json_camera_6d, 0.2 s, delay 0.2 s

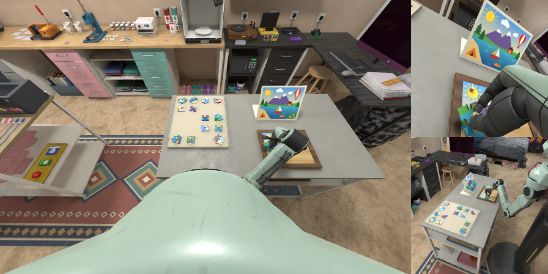R 370 37 770, 1 54 84, 44 -76 48, 0, tips 19 44 149, 22 69 150, 8 54 76, -14 51 67. Base. Head 0 57. Camera 755, -1 -54 -84
{"arm": {"position": [0.370, 0.037, 0.770], "rotation": [-0.899, -0.365, 0.240, 0.437, -0.759, 0.483], "gripper": 0.000, "thumb": [0.019, 0.044, 0.149], "index": [0.022, 0.069, 0.150], "middle": [0.008, 0.054, 0.076], "ring": [-0.014, 0.051, 0.067]}, "base": [0.000, 0.000, 0.000], "head": [0.000, 1.000]}

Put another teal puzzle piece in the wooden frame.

{"arm": {"position": [0.434, 0.051, 0.767], "rotation": [-0.749, -0.554, 0.363, 0.662, -0.637, 0.395], "gripper": 0.001, "thumb": [0.021, 0.056, 0.145], "index": [0.024, 0.057, 0.146], "middle": [0.008, 0.053, 0.077], "ring": [-0.014, 0.051, 0.067]}, "base": [0.000, 0.000, 0.000], "head": [-0.001, 1.000]}
